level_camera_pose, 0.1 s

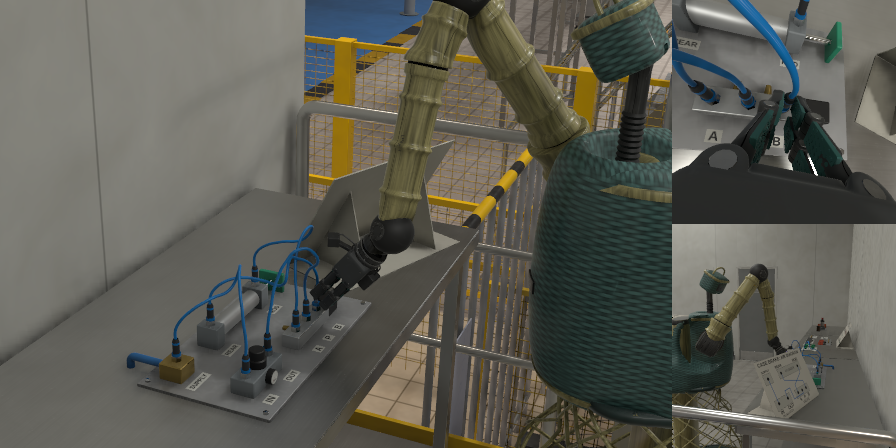R 4 957 1848, -55 77 32, 52 1 86, 13. Base. Camera 1036, 1 40 92, 100 -3 0
R501739712445577532552501586013 B500500500

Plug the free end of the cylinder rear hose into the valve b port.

R501741712446578531552501586000
